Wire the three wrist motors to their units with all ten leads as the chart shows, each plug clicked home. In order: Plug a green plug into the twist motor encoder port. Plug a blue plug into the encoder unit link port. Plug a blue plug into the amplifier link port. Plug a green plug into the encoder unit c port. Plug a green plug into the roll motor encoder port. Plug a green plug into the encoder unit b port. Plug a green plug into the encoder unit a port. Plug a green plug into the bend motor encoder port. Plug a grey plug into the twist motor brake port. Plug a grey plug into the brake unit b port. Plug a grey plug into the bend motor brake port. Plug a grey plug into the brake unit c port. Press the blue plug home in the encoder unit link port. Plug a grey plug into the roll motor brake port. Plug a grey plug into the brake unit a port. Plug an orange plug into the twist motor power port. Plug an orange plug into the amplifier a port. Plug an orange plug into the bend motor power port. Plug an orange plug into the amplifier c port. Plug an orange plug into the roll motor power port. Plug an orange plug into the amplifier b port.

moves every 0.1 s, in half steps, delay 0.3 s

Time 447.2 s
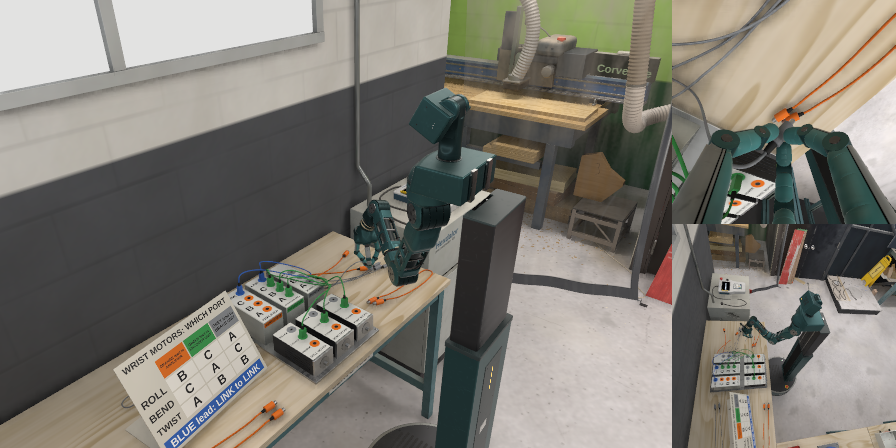C529 R522776673509599486586485452010t500484652i507504649m487508651e549750618

R455462469488486529500
R456464466487484527500
R457466464488482524500
R455470460487480525500
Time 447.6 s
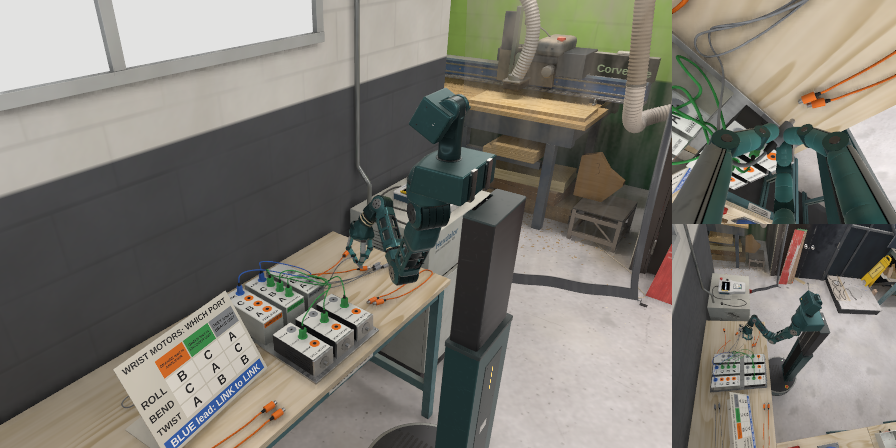C529 R513768666491597479592500462010t500484652i507504649m487508651e550750619

R454472456487480525500
R457476453486480523500
R458480450482480520500
R460490450482480518500
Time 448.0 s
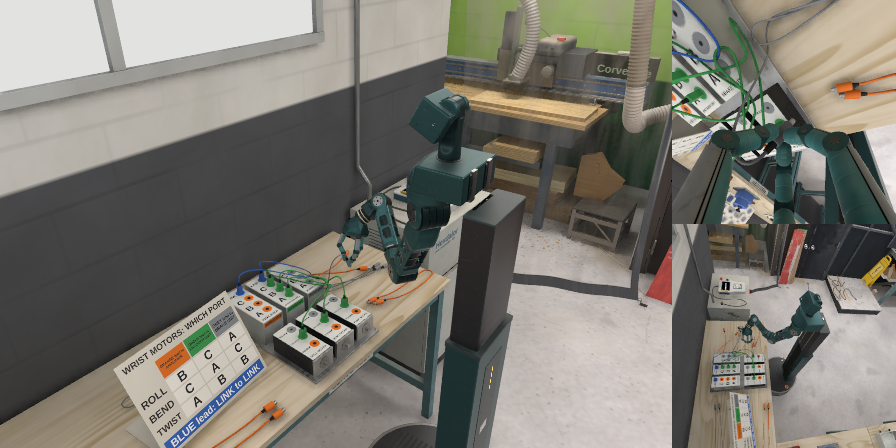C529 R503761658477592468595515474010t500484652i507504649m487508651e549749620

R460498450482480518500
R469502461485486515500
R480502474490492508500
R491502489495496504500
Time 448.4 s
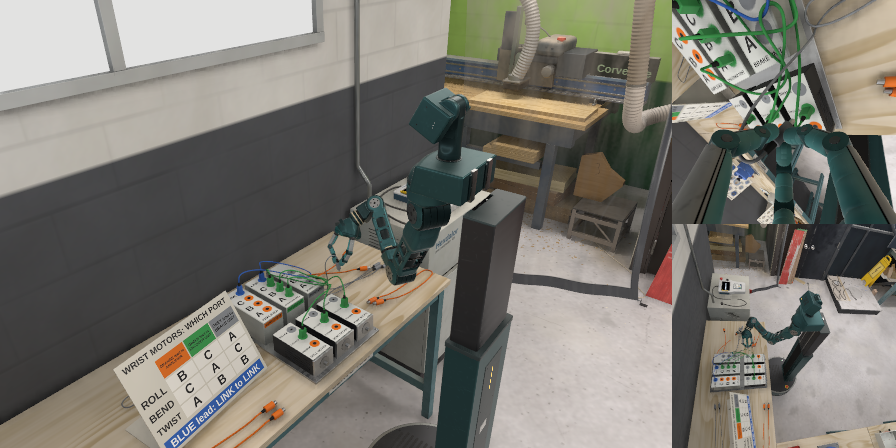C529 R494757647470584454595526486010t500484652i507504649m487508651e547749619

hold
hold
hold
R500502500
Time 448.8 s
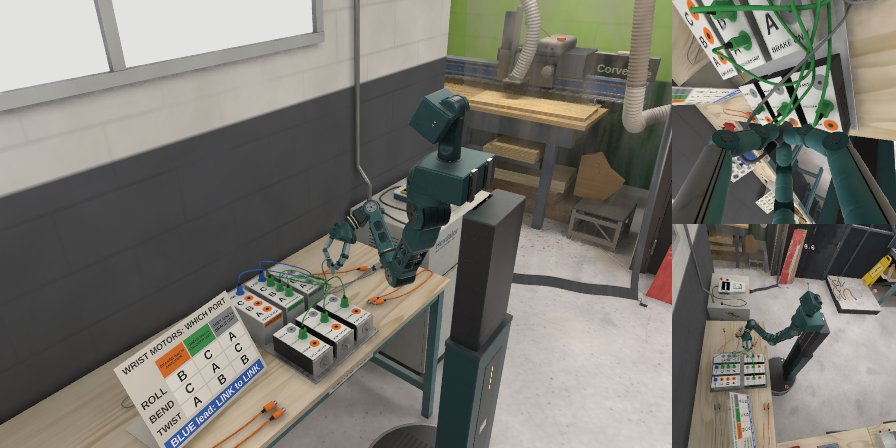C529 R490757642469579447595531490010t500484652i507504649m487508651e547750617

R501508502
R501512502
R501512502
R501512502499502503500
R501512502
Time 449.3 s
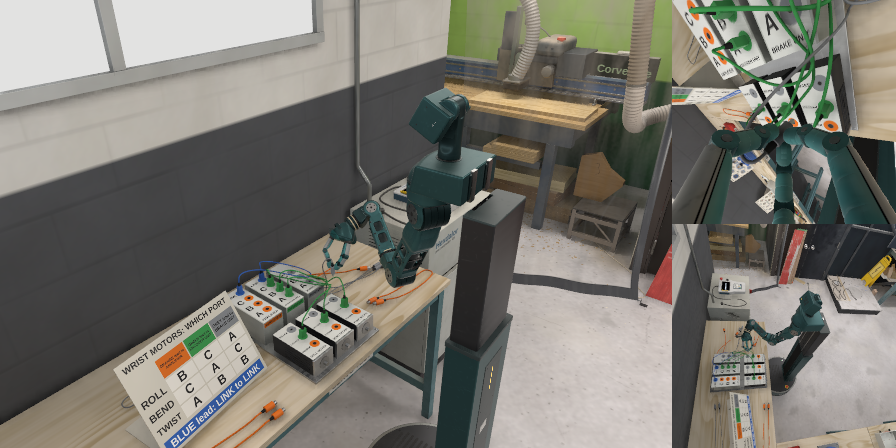C529 R490758642469579447595531490010t500484652i507504649m487508651e547750617

R501512502
R502510504
R502512504
R502512504
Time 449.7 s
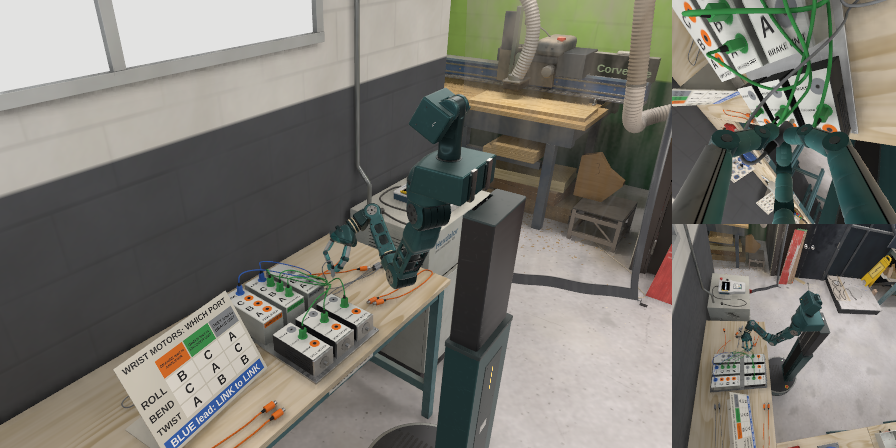C529 R490761642467578446594532489010t500484652i507504649m487507651e548751616

R503510501498500501500
R503510501499500503500
R502510499
R500512500
